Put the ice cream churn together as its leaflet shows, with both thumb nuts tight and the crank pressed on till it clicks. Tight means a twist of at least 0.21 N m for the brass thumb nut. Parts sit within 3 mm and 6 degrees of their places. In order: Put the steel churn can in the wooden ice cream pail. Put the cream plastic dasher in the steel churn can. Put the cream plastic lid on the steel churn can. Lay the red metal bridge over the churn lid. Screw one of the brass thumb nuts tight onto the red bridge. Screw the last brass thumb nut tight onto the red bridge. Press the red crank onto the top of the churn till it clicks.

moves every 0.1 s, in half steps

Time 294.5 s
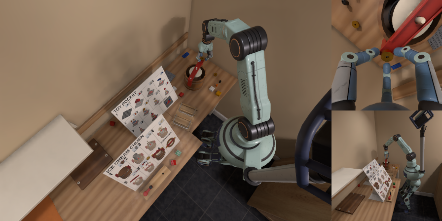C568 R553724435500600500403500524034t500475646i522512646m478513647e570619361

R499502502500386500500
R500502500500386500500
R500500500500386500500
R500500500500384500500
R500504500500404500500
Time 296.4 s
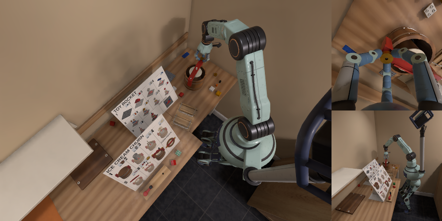C568 R552726435500600500447500415022t500481646i517509646m483510646e570620362

R500500500500608500500i488493494m513491494
R500500500500608500500t500512495i486492493m515490492
R501500498500606500500t500513494i484491491m516489491
R501500498500608500500t500514494m517489491
R500500500500608500500m517489490
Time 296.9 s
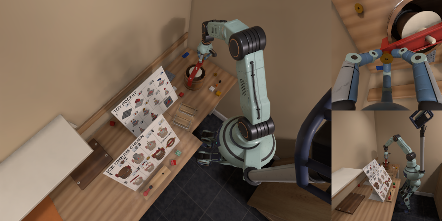C568 R552726435500600500400500500022t500481646i517510646m484510646e570619362

R500498500500608500500
R500498500500606500500
R500498500500610500500
R500498500500608500500
R500500500502610501500
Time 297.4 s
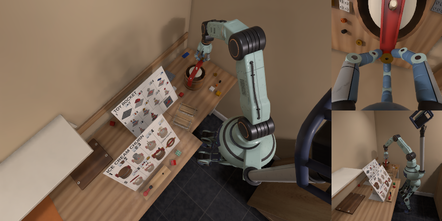C568 R552726435501600500448500585022t500481646i517509646m484510646e570620362

R500498500502608501500
R500498500499608502500
R500498500499608502500i483491491m516488491
R500498500500600500500
R500498500501562498500t500512495i485494493m512487493
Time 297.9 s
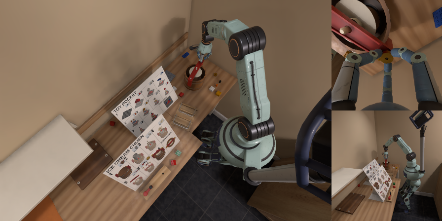C568 R552726435500600500543500590022t500481646i518507646m485512646e570620362

R500498500502522501500t500510496i486497494m508488494
R500498500502504501500i485497494m508487494
Rt500512494i483496492m510486492
Rt500514493i481495491m512485491
R500500500500508500500i480495490
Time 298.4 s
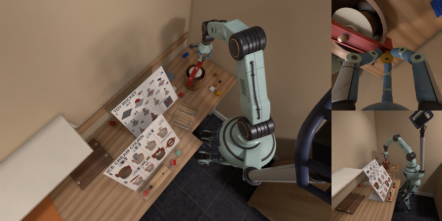C568 R552726435500600501552499586022t500481646i518508646m485511646e570619362

R500498500500540500500m513484491
R501498498500576500500
R501498498500594500500
R502498501500598500500i480496491m512483491
R502498501500600500500i479498491m510481491
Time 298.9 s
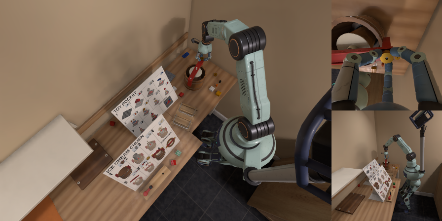C568 R552726435500600500593500536022t500481646i519505646m487513646e570620362

R500498500500598500500i478501491m509479491
R500498500500596500500
R501498498500590500500i478506492m510478490
R500500497500558500500
Rt500511495i486501494m509483492
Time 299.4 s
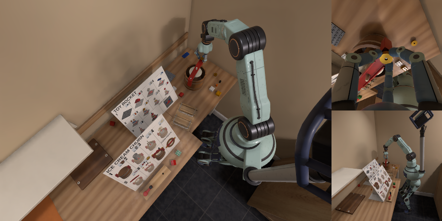C568 R552726435500600500592500461021t500481646i516506645m487514646e570620362

Rt500504498i495499498m503494498
Rt500499500i501498500m499501500
Rt500497500i502500500m497502500
Rt500495500i503501500m495503500
Rt500492500i506507500m490502500
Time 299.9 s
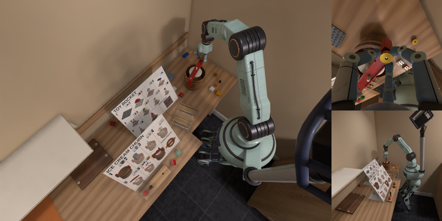C568 R552726435500600500591500459028t500477646i520505646m485516646e570620362

Rt500495500i506509500m492499500
Ri503507501m494498500
Rm498498500
hold
Rm499498500
Rm498498500
hold
Rm498497500
Rm498497501
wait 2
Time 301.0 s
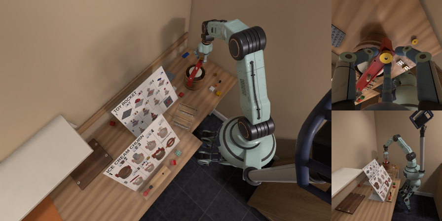C568 R552726435500600500591500459040t500472646i525513647m477515647e570620362

hold
R503480497500496500500m497497500
R508458497500490500500t500497500i502502500m494498500
R516452493500480500500m496501500
R526458488500468500500m499503500
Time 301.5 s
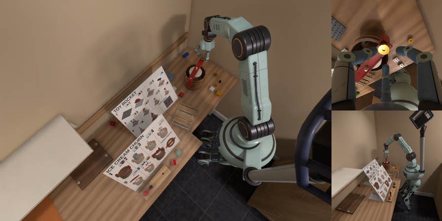C568 R555718434500600500595500470045t500469646i526515647m472514647e571616359

R540466484500450500500
R550468482500434500500
R554472480500426500500
R554480480498422499500
R550496485498420499500
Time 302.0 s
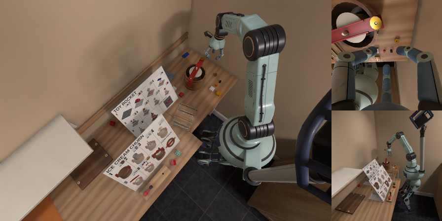C568 R568711429500600500594500534046t500469646i527515647m473515647e577609352

R542510491500420500500
R534524495500420500500
R528534498498420499500
R524544500500418497500
R521552500501418498500
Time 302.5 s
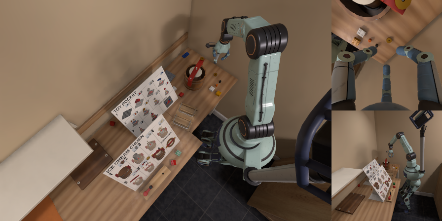C568 R577720428500600500545499589046t500469646i527515647m473515647e580610354

R519558503500420500500
R516562506500420500500
R513568506500418500500
R512570505500420500500
R515572505500420500500
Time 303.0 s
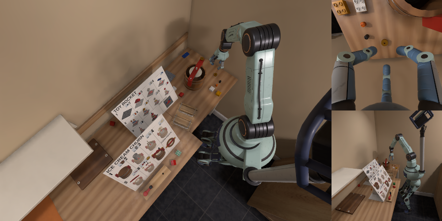C568 R581738429500600500471500596046t500469646i527515647m473515647e581617363

R516570506501420498500
R515570507503420500500
R513570506500420500500
R512560505500430500500
R510546503500446500500
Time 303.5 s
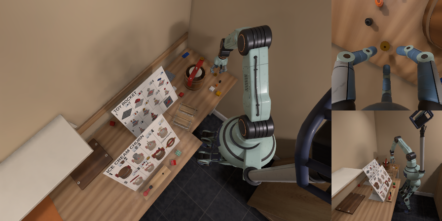C568 R585756431500600500416500555046t500469646i527515647m473515647e582627372

R507526501500470500500
R503508500500490500500
hold
hold
R500516500
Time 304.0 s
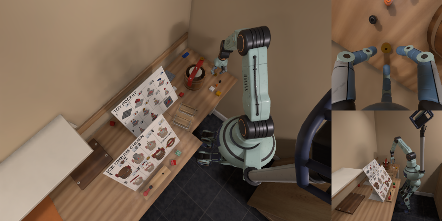C568 R586758431500600500412500547046t500469646i527515647m473515647e582629374

R502534501
R502538501
R501534498
R501528498503500500500
R501522498
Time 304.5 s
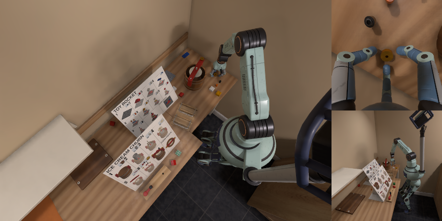C568 R586767431500600501412500547046t500469646i527515647m473515647e582634378

R502512501
hold
R500500500
Rt500504500i496498500m505497499
hold
Rt500504500i496497500m505497500
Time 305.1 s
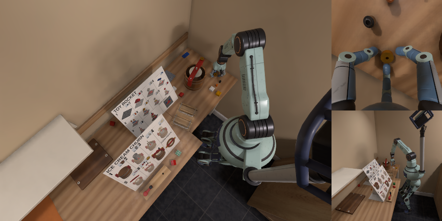C568 R586768431500600501412500547040t500472646i524514647m476514646e582635379

Rt500504500i496497500m504498500
Rt500504500i496497500m504498500
Rt500504500i495498500m505498500
Rt500504500i495498500m504498500
Rt500504500i495498500m504498500
